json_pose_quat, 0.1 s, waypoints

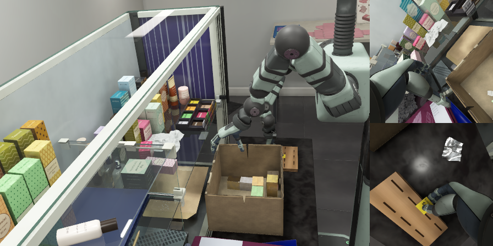R 270 -268 24, -72 -1 -69, 69 0 -72, 6, tips 13 30 105, 17 49 106, 4 48 105, -11 47 103. L 436 225 368, 1 1 -100, -100 -1 -1, 81, tips 13 10 103, 18 -89 104, 3 -89 105, -11 -90 102. Base. Camera 221 1354 1093, 27 -84 -46, -96 -25 -11
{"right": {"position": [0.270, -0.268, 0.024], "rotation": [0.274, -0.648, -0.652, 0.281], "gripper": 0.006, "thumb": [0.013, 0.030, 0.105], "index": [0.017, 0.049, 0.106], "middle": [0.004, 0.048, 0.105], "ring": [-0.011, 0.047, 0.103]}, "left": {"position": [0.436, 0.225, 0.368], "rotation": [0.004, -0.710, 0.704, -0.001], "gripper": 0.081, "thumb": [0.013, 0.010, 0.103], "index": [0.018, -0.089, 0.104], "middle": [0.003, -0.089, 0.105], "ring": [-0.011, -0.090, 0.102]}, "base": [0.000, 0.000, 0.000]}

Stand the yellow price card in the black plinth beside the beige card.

{"right": {"position": [0.269, -0.267, 0.028], "gripper": 0.000, "thumb": [0.013, 0.039, 0.103], "index": [0.017, 0.043, 0.104], "middle": [0.004, 0.046, 0.105], "ring": [-0.010, 0.041, 0.102]}, "left": {"position": [0.436, 0.224, 0.369], "rotation": [0.000, -0.707, 0.707, 0.001]}, "base": [0.001, -0.001, 0.001]}
